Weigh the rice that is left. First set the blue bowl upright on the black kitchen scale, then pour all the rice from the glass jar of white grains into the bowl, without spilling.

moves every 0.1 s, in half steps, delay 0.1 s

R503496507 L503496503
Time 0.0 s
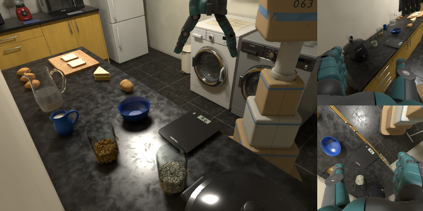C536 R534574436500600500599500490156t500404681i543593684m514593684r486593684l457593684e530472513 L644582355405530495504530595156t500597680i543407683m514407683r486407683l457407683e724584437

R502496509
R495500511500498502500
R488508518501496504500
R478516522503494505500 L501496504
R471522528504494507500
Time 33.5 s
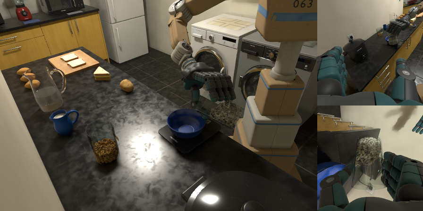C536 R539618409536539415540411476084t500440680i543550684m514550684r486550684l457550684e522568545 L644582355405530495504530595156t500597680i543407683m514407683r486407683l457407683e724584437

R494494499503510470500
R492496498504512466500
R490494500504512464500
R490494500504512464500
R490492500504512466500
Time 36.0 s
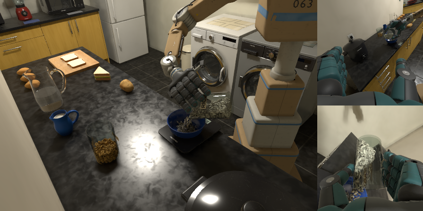C536 R528616407539515409447423465084t500440680i543550684m514550684r486550684l457550684e526577542 L644582355405530495504530595156t500597680i543407683m514407683r486407683l457407683e725584437

R497492503501502488500
R497492503501502488500
R495492503501500488500
R495492503501500488500
R497492503501502488500
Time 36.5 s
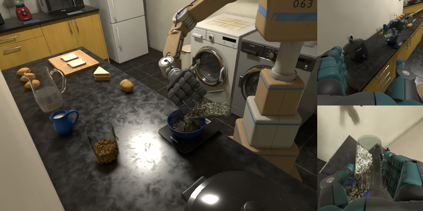C536 R527615407540512409439430464084t500440680i543550684m514550684r486550684l457550684e526578541 L644582355405530495504530595156t500597680i543407683m514407683r486407683l457407683e725584437

R497494503501502488500
R497494505501502488500
R497492503501502486500
R497492503501502486500
R497494503501500488500
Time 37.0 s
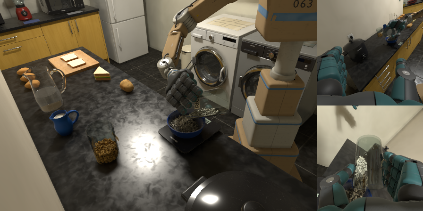C536 R525615407539509408430438464084t500440680i543550684m514550684r486550684l457550684e527578541 L644582355405530495504530595156t500597680i543407683m514407683r486407683l457407683e725584437

R495494503501500488500
R495494503501502488500
R497492503501502488500
R497494505503500488500
R497494503502500490500
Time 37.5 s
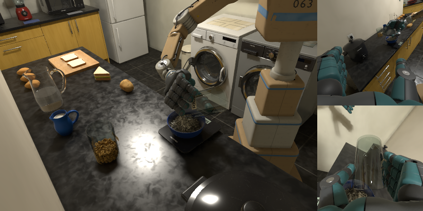C536 R523615407539506408423447463084t500440680i543550684m514550684r486550684l457550684e527579540 L644582355405530495504530595156t500597680i543407683m514407683r486407683l457407683e724584437

R499494504499500494500
R501494502499500496500
hold
hold
hold
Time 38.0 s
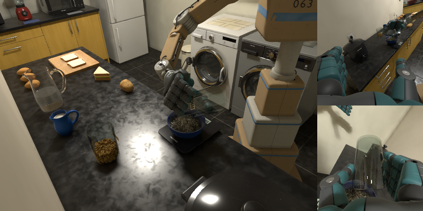C536 R523615407540505408421450463084t500440680i543550684m514550684r486550684l457550684e527580539 L644582355405530495504530595156t500597680i543407683m514407683r486407683l457407683e724584437

hold
hold
R505494503499500506500
R510492502497500514500
R516490502496498526500
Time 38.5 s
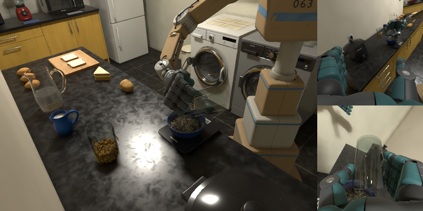C536 R524615407539506408424446464084t500440680i543550684m514550684r486550684l457550684e527579540 L644582355405530495504530595156t500597680i543407683m514407683r486407683l457407683e724584437

R522490503495496538500
R526490502493494548500
R528488503492494552500
R530488503491492553500
R528488503491490555500
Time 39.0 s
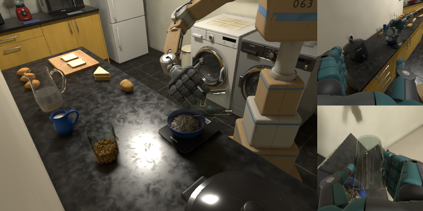C536 R530613407539518410457417465084t500440680i543550684m514550684r486550684l457550684e524574543 L644582355405530495504530595156t500597680i543407683m514407683r486407683l457407683e725584437

R521488499491488553500
R512488493491486553500
R498486481494484552500
R485486468494480552500
R469488458494478550500
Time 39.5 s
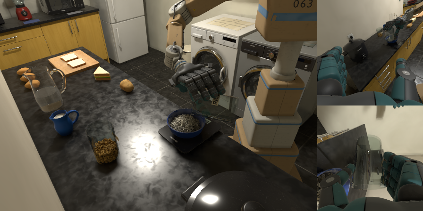C536 R531612402539532414508405469084t500440680i543550684m514550684r486550684l457550684e521569539 L644582355405530495504530595156t500597680i543407683m514407683r486407683l457407683e724584437

R462488452496478550500
R459490449496478552500
R461492448496478550500
R461498450496478550500
R461502450494480552500
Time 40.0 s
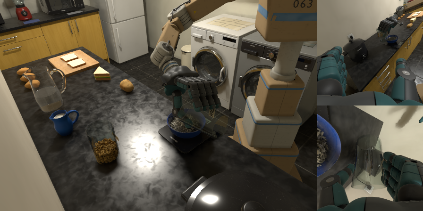C536 R520612388539547421557420481084t500440680i543550684m514550684r486550684l457550684e520571519 L644582355405530495504530595156t500597680i543407683m514407683r486407683l457407683e725584437

R461508450494480552500
R461510448496478552500
R463514448496478550500
R463518448496480550500
R462522450496480552500
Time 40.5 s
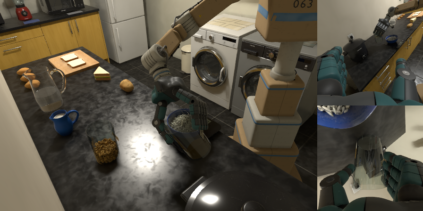C536 R509618373530560426590456500084t500440680i543550684m514550684r486550684l457550684e525574498 L644582355405530495504530595156t500597680i543407683m514407683r486407683l457407683e725584437

R462526450496480552500
R466530453495482548500
R471532458496484542500
R481532469497490530500
R489532479497494520500
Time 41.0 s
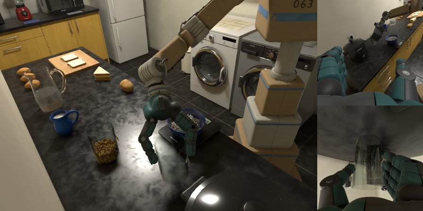C536 R500628360517567428598495519084t500440680i543550684m514550684r486550684l457550684e532573479 L644582355405530495504530595156t500597680i543407683m514407683r486407683l457407683e725584437

R496526491499498512500
R500518498
R503508503
R505500505
hold
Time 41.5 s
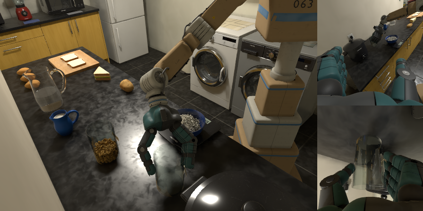C536 R499634358515567428598500520084t500440680i543550684m514550684r486550684l457550684e535573474 L644582355405530495504530595156t500597680i543407683m514407683r486407683l457407683e725584438

hold
R505496505t500516499i500493499m500493499r500493499l500493499
Rt500501500i500501500m500501500r500501500l500501500
Rt500499500
Rt500499500i500502500m500502500r500501500l500501500
Rt500499500i500502500m500502500r500502500l500502500
